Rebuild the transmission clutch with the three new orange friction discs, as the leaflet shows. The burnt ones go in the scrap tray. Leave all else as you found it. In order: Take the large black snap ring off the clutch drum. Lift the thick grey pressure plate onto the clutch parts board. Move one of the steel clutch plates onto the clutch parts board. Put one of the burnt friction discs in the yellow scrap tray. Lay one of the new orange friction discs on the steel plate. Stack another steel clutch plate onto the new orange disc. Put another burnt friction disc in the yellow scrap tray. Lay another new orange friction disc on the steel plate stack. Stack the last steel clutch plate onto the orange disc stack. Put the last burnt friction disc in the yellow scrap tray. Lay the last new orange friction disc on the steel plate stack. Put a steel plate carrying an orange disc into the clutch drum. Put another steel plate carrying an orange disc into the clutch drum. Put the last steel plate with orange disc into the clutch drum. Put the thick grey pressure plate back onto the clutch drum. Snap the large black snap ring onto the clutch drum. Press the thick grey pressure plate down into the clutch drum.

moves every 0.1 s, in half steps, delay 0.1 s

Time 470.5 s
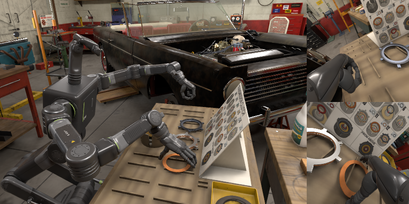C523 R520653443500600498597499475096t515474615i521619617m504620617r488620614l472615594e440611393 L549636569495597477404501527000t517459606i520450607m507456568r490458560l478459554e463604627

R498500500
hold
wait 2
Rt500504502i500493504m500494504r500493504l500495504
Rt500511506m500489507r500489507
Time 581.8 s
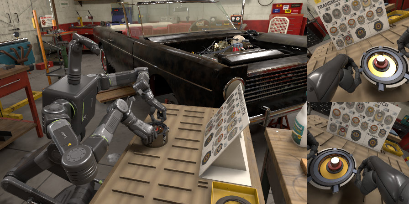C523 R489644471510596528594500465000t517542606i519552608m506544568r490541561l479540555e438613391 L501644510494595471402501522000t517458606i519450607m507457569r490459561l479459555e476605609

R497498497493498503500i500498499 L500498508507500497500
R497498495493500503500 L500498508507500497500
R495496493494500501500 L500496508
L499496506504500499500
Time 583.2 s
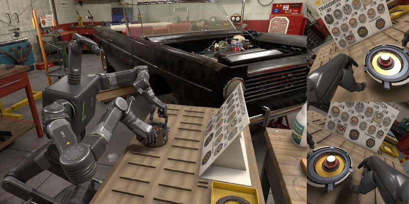C523 R488642467509597522594499465050t515504625i514594626m507543573r490540565l479539559e436610390 L502642515496597476403501522050t515496626i514407626m507457572r490460565l479461559e475602610

R494470464 L520474546
R497472458498498502500 L529476554500502500500e470490542
R501474453498496502500 L539476564
R503474451 L546476570502502498500
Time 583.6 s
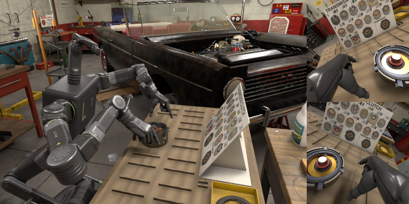C523 R487637460508597522594500466071t515488623i515605624m506544574r490540566l479539559e429608386 L506637523495597476403501523071t515512623i515395624m507457574r490460566l479461560e470600618

R503476449500496500500 L547480570
R506474446500496500500 L551478573
R506472446498496500500 L548478577502502500500
R506470448498496500500 L544478578
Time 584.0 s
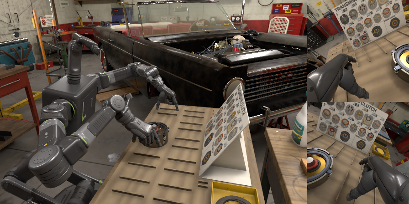C523 R488632449507597522595500469071t515488623i515605624m506544574r490540566l479539559e419606382 L516633538496597477403501524072t515512623i515395624m507457574r490460566l479461560e463600626

R503472449498496502500 L544480578
R503474449498496502500 L548482577500502498500e479496520
R505474450498496500500 L549480575502502498500
R505478452498496500500 L547478570502502498500
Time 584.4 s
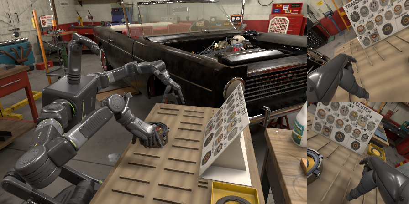C523 R489627439506598520596500471071t515488623i515605624m506544574r490540566l479539559e411605379 L526629554495597478403501525072t515512623i515395624m507457574r490460566l479461560e458600631

R504480458 L538478560
R502482466500498500500 L529486552
R501486478500498500500 L519490535
R499492485 L513492524
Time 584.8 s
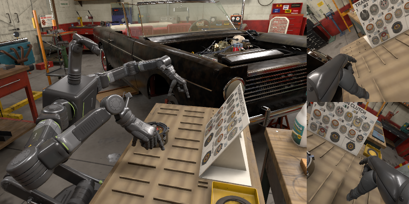C523 R490623430506598520596500474071t515488623i515605624m506544574r490540566l479539559e407604378 L534626566495598479403501526072t515512623i515395624m507457574r490460566l479461560e457600632

R500496492 L506494510
hold
hold
hold
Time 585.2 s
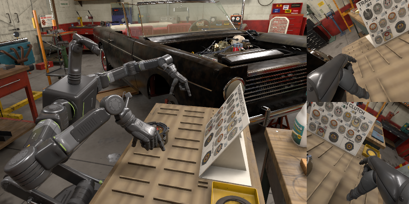C523 R491622428505598520597500474071t515488623i515605624m506544574r490540566l479539559e406604378 L537625569495598479403501526072t515512623i515395624m507457574r490460566l479461560e457600632

hold
hold
hold
L498498502500502500500
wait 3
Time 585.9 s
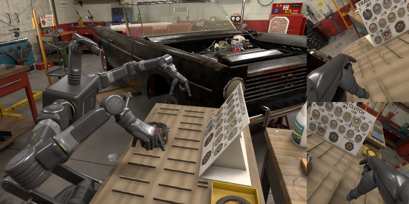C523 R491622428505598520597500474071t515488623i515605624m506544574r490540566l479539559e406604378 L536625569495598479404501527072t515512623i515395624m507457574r490460566l479461560e457600632

hold
hold
hold
hold
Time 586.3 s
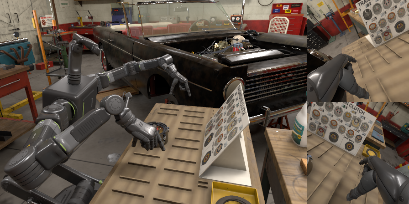C523 R491622428505598520597500474071t515488623i515605624m506544574r490540566l479539559e406604378 L536625569495598479404501527072t515512623i515395624m507457574r490460566l479461560e457600632

hold
hold
hold
hold
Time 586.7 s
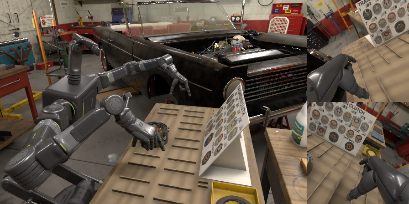C523 R491622428505598520597500474071t515488623i515605624m506544574r490540566l479539559e406604378 L536625569495598479404501527072t515512623i515395624m507457574r490460566l479461560e457600632

done
